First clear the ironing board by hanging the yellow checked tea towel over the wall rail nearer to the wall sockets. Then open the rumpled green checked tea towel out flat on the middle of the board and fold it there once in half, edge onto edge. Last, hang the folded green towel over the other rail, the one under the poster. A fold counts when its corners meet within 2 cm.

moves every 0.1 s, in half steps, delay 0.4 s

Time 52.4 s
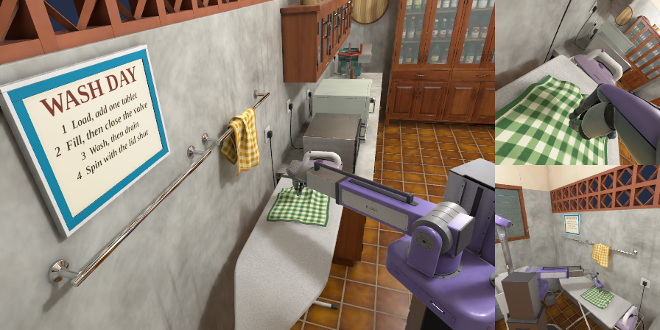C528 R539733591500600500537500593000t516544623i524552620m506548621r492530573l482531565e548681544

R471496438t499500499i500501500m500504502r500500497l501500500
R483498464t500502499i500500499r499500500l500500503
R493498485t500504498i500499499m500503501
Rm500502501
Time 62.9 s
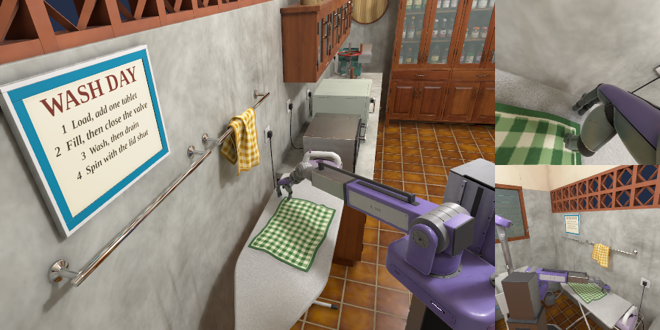C528 R523746609497600503431495573046t512514622i524575623m506576623r492531578l482532570e557694569

R454488507t509514499
R473466496t509516498
R485450466503496503500t506511498
R487450435500490503500t499499500
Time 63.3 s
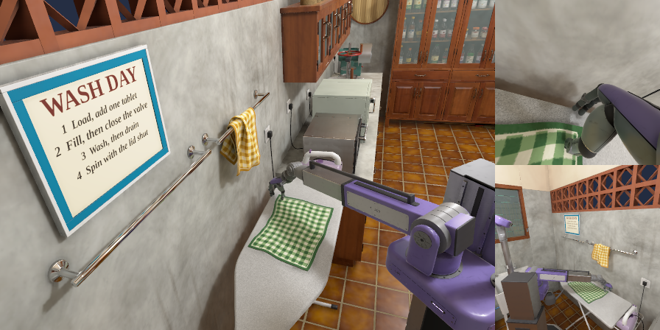C528 R512746613498600503431496572048t510512623i524575623m506576623r492531578l482532570e546694573

R483460408501484502500t497494501
R478472393500482500500t496493501
R477480386500482500500
R476484387498482501500
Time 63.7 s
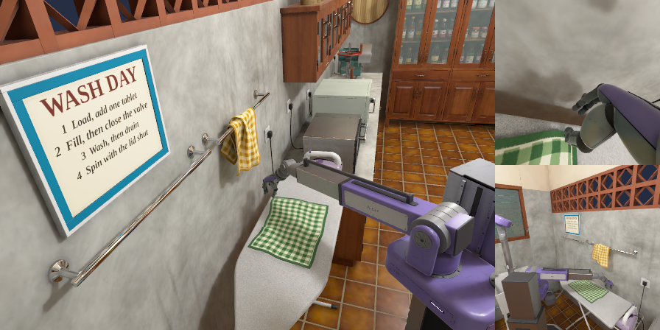C528 R506740609497600503430495571032t519527621i524575623m506576623r492531578l482532570e544687568

R475486386498484501500
R471488388497484500500
R469492388499484498500
R467496389500486500500
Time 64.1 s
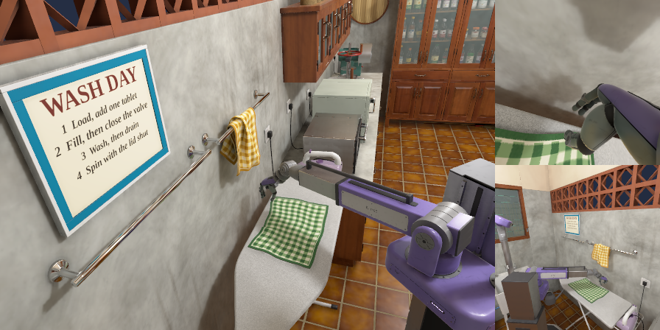C528 R502735588496600504422494562039t515521622i524575623m506576623r492531578l482532570e543684550

R463500387498486501500
R463502390498486501500
R463504390500486500500
R464504392499488498500
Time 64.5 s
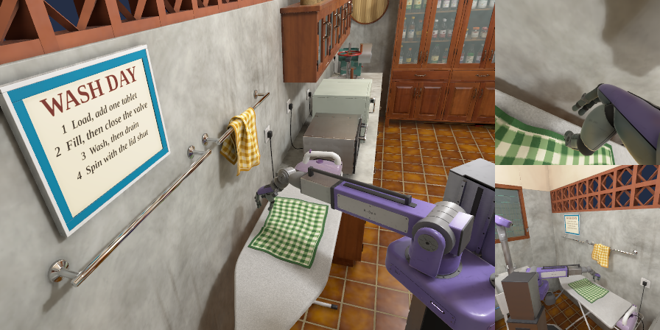C528 R496733565496600503415495553039t515520622i524575623m506576623r492531578l482532570e540682532

R464502395497488500500
R465502399498488501500
R471502415498490501500
R477502436498492501500
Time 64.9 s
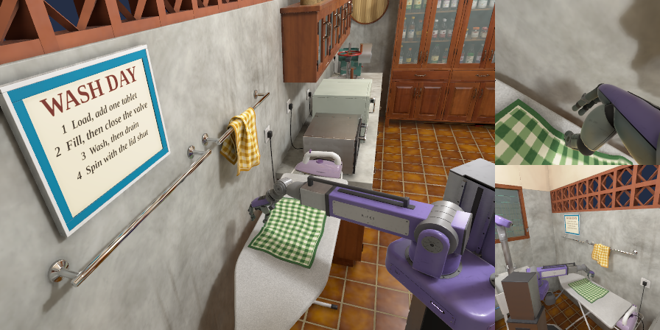C528 R488734542495600503411494545039t515520622i524575623m506576623r492531578l482532570e536683514

R488502463
hold
hold
hold
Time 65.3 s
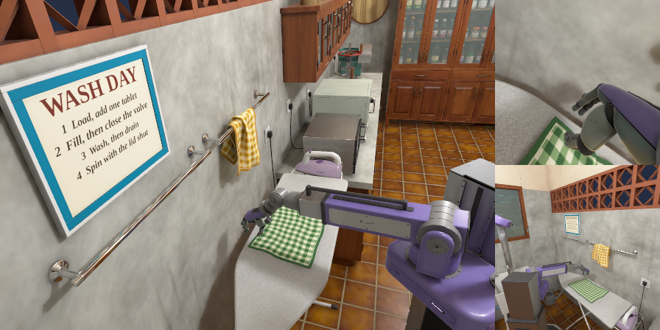C528 R481734524495600502408495538039t515520622i524575623m506576623r492531578l482532570e532683502

hold
hold
hold
hold
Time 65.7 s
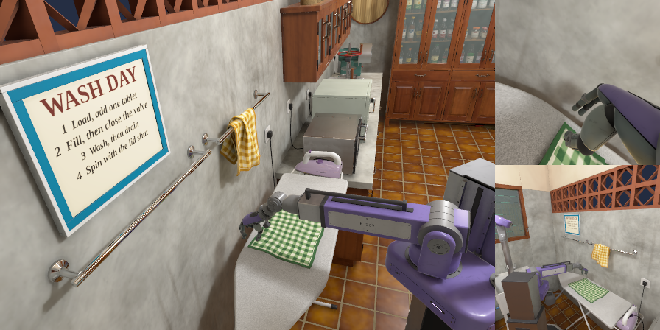C528 R480734521495600502407494537039t515520622i524575623m506576623r492531578l482532570e532683500

R500508518
R497522537
R495538544
R494550536
R495548519
R494540500
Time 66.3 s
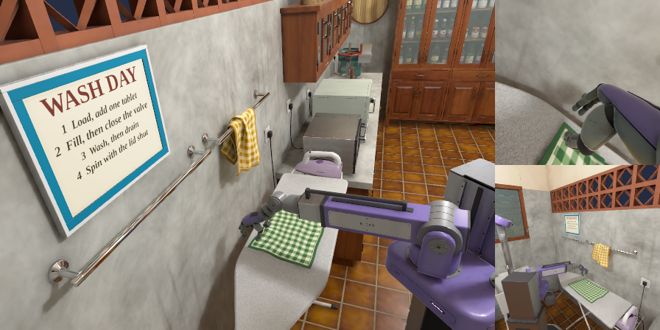C528 R480736523495600502407494537039t515520622i524575623m506576623r492531578l482532570e531685504

R489522478
R482506460
R478504448
R476504447t506499501
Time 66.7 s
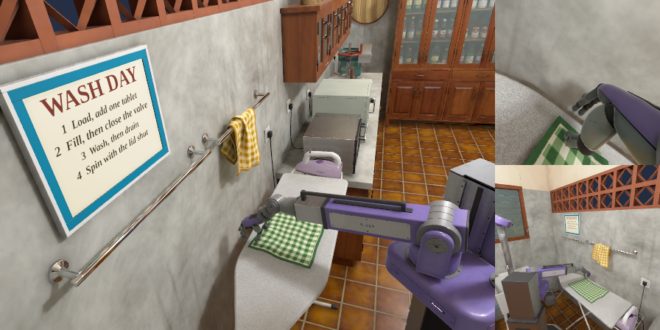C528 R479745529495600501407495537039t515520622i524575623m506576623r492531578l482532570e529693508

R476504447
R478502448t508499502
R481490459t509499502
R488474473t510499502
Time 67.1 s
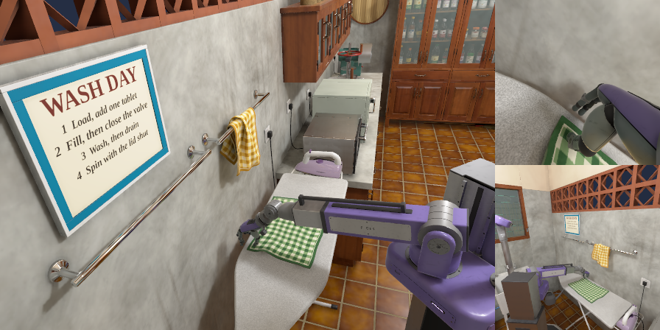C528 R475747522495600502407495537039t510521621i524575623m506576623r492531578l482532570e526693501

R504456505500504500500t508500501
R519444531500506500500t500500499
R530448558498508501500t496501499
R538458573498510501500
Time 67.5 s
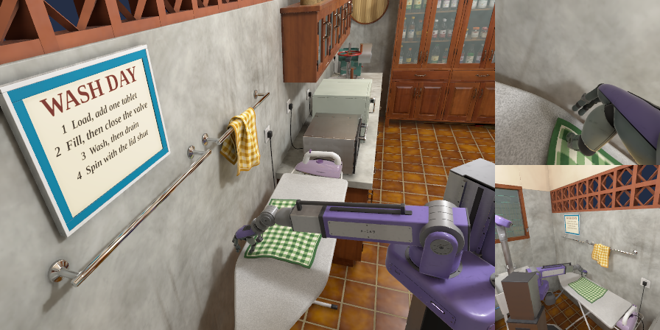C528 R471745513495600502407495537040t516520623i524575623m506576623r492531578l482532570e523692494

R534470565500510500500
R526478549502508499500
R515488527t499500500
R506494510
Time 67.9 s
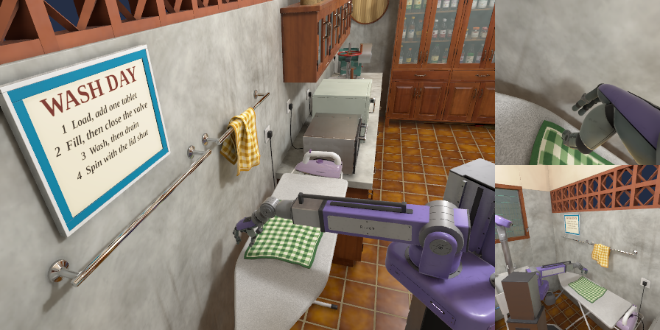C528 R475736521495600501409495541040t517520622i524575623m506576623r492531578l482532570e528683501

hold
hold
hold
hold
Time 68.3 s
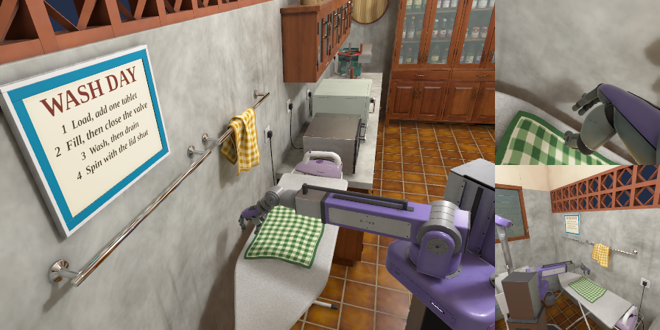C528 R480732530495600502411495545039t515520622i524575623m506576623r492531578l482532570e530681506

R511500519
R520500543
R532502570500502500500
R541502586500504500500
R545502598500504500500
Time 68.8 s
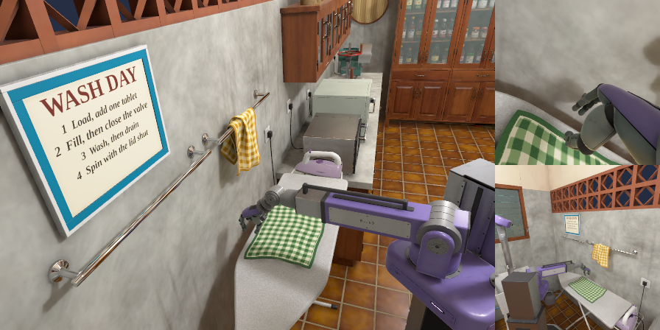C528 R480732530495600502411495545039t515520622i524575623m506576623r492531578l482532570e531681507

R548502601500504500500
R549502605
R548504604501504502500
R548506604503504500500
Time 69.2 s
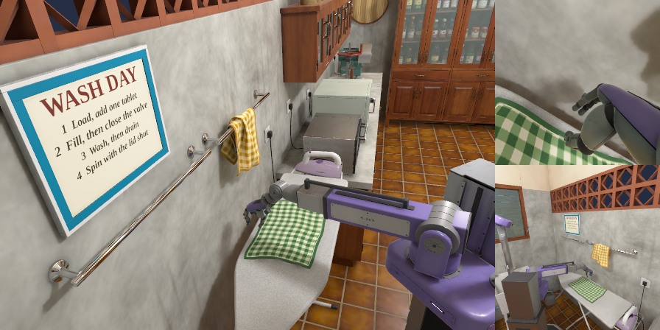C528 R487732545495600502412495546039t515520622i524575623m506576623r492531578l482532570e536682521

R548510601502504499500
R548514601502504499500
R547518599500504500500
R548522598500504500500
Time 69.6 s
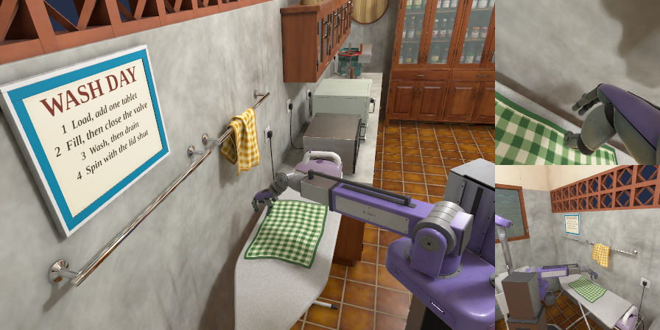C528 R497733566495600502413495549039t515520622i524575623m506576623r492531578l482532570e543683539

R545528591502504499500
R532540567503504500500
R518546540
R495538519
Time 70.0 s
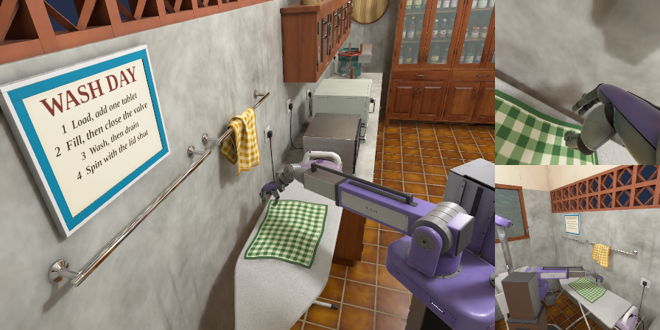C528 R507737587495600501414495551039t515520622i524575623m506576623r492531578l482532570e550686558

R478524511
R461510509
R452508511
R443508513t502509499
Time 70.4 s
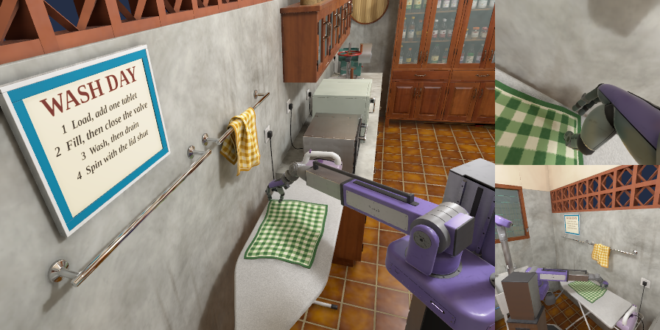C528 R512745600495600502415495552039t515520622i524575623m506576623r492531578l482532570e553694567

R443506513501500502500t504512499
R455490509t504514498
R469472497t505515498
R479458465503498503500t503510498
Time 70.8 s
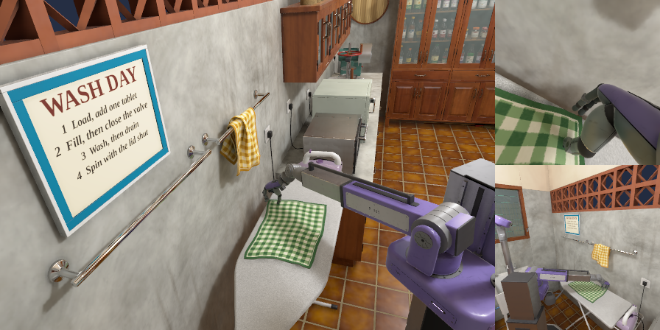C528 R505746602496600502415496552048t512511623i524575623m506576623r492531578l482532570e545694570

R485454432501496502500t500499501
R484462406500494500500t499495501
R479474395500494500500
R477482389500494500500t499497500
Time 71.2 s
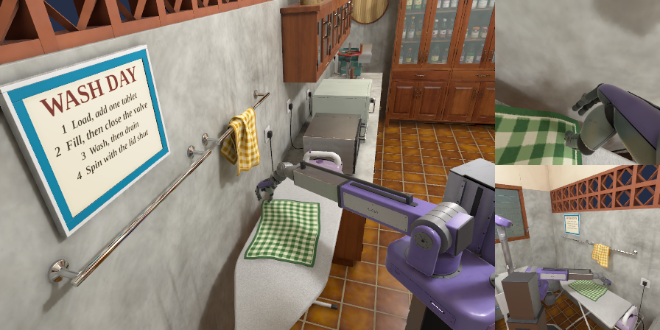C528 R497743603496600502415495552035t516525621i524575623m506576623r492531578l482532570e539690569

R477484386500494500500t499498500
R477486389498494501500
R474488388498492501500
R471490388
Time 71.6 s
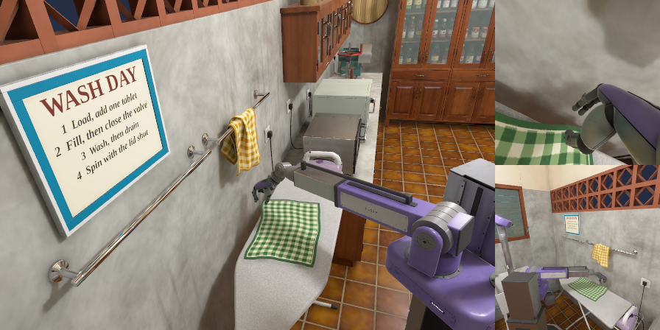C528 R493737585496600503413495549038t516521622i524575623m506576623r492531578l482532570e537685551

R473494390500494500500
R470496389500494500500
R467498389499494498500
R467500389497494500500
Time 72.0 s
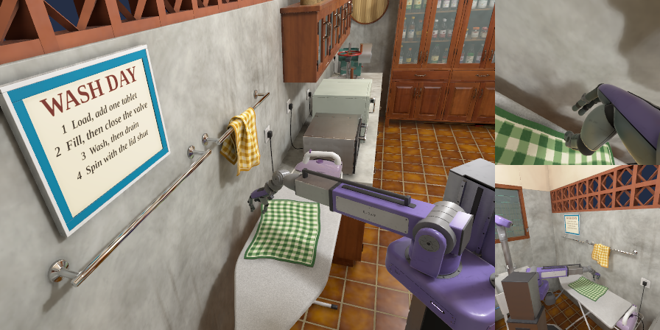C528 R488734561495600502411494545040t515520622i524575623m506576623r492531578l482532570e535683531

R468502391498494501500
R468502394498494501500
R470500399498494501500
R476500416
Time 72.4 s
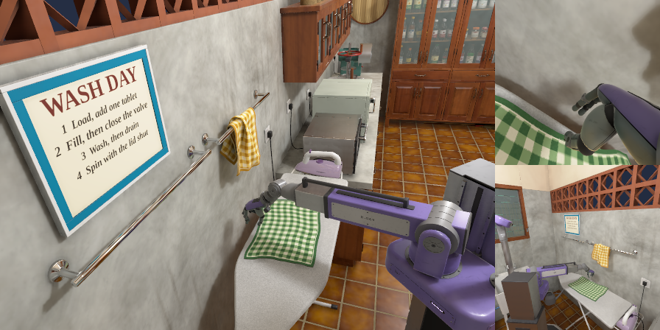C528 R482734539496600502409495542040t515520622i524575623m506576623r492531578l482532570e531683513

R483500436500496500500
R490500466
hold
hold
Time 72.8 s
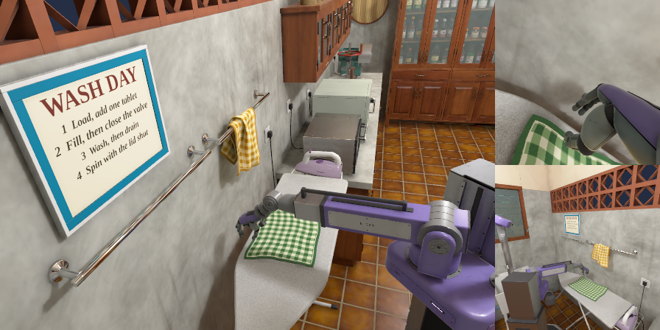C528 R475734518495600502408494538040t515520622i524575623m506576623r492531578l482532570e527683496

hold
R503522500
R504544502
R504556502
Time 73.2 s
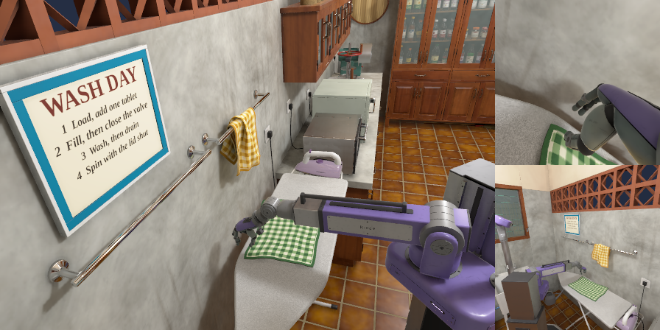C528 R473734512495600502407494537040t515520622i524575623m506576623r492531578l482532570e526683493

R503552503
R490536503
R475520505
R462506508
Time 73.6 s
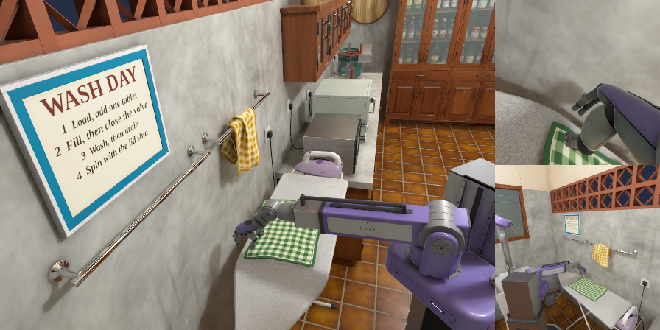C528 R474740512495600502407495537040t515520622i524575623m506576623r492531578l482532570e526689493

R455506512t501505500
R451506513t502508500
R454506510500500500500t502510499
R465508505495500491500t503512499
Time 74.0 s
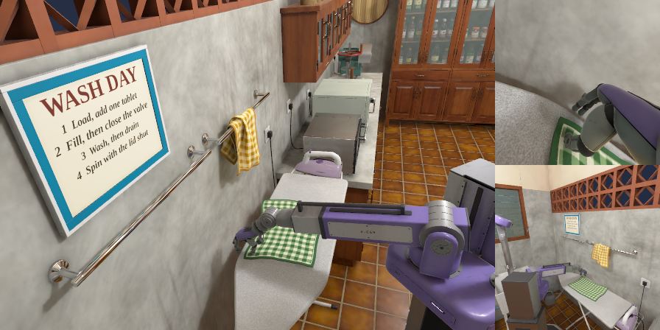C528 R471746513495600502407495537046t514514622i524575623m506576623r492531578l482532570e522693495

R480510504492500481500t504514499
R488512502488500473500t504514499
R491512502487500469500t504514498
R493510501487500466500t505514498
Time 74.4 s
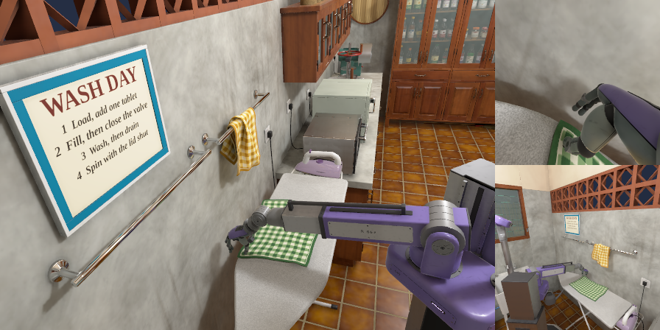C528 R463747515497600501407497537047t513512623i524575623m506576623r492531578l482532570e512693498

R493510501486500465500t505514498
R496510501486500465500t504512498
R496508501486500465500
R496508501487500469500t503508498
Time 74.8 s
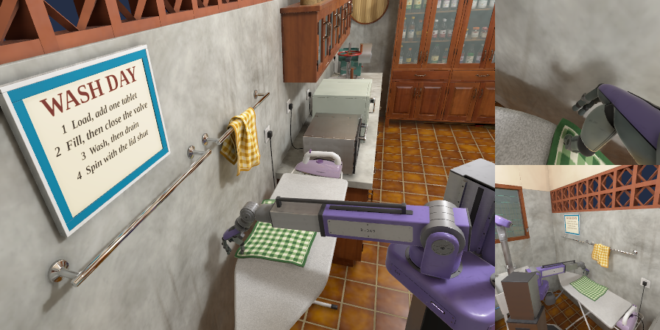C528 R462748515518598492409519536042t514518622i524575623m506576623r492531578l482532570e500690503

R496506501489500475500
R497502500496500485500
Rt502505499
hold
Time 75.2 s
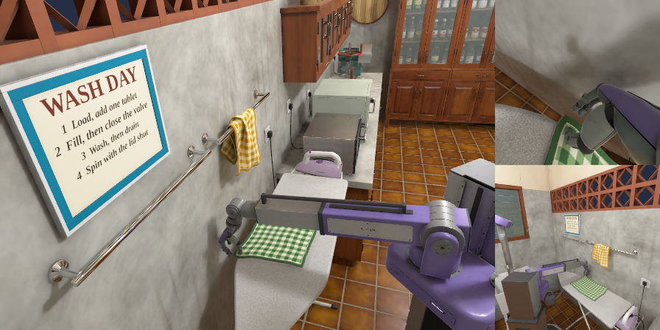C528 R462750515541590483417545533036t516523622i524575623m506576623r492531578l482532570e487690508

Rt501504499
Rt501503500
Rt499500500i500494500m500495500
Rt499499501i500493500m500494500
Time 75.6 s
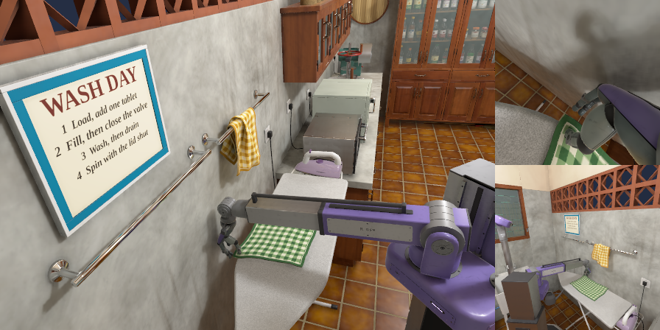C528 R461750515549585480421553531036t516523621i524575623m506576623r492531578l482532570e483690510

Ri500493500m500494500
Ri500493499m500494499
Ri500493500m500494500
Rm500494500
Ri500496500m500495500
Ri500496500m500494500
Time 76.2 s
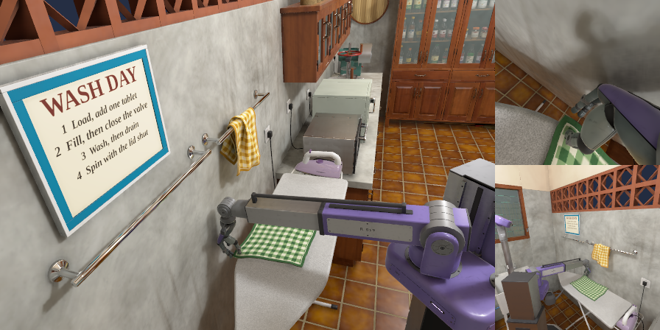C528 R461750515549585480421553531031t515522622i524568623m506569623r492531578l482532570e483690510

Ri500495499m500495500
Rt500499500i500495499m500495500
Ri500495499m500494500
Ri500495499m500495500
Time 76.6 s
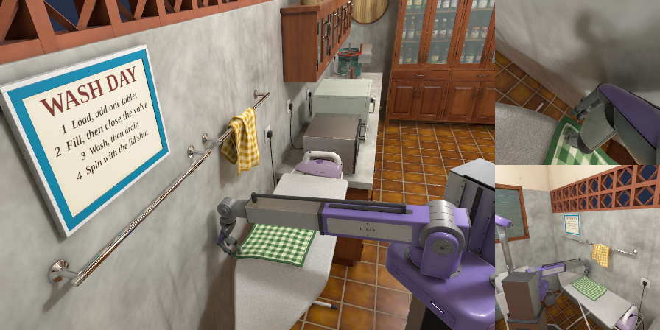C528 R461750515549585480421553531024t515523622i524561623m506562623r492531578l482532570e483690510

Ri500495499m500495500
Ri500495499m500494500
Ri500496499m500494500
Rt500511498i499496499m500496498
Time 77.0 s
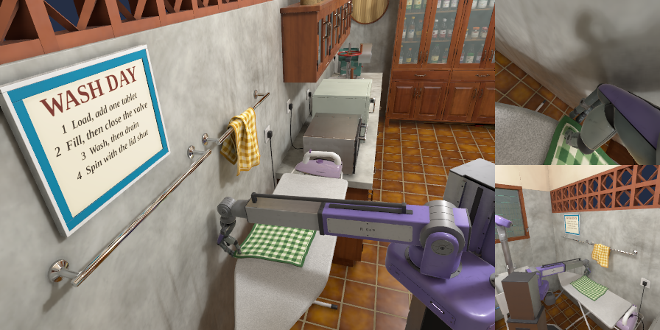C528 R461750515549585480421553531018t515522622i524555621m506556623r492531578l482532570e483690510

Rt503530490i496489495m498488493r500499496l501500498
Rt505545478i493482490m497481487l501499496
Rt507548473i492482489m497481486r500499496l502499496
Ri494486491m497484489r500499496l502499496
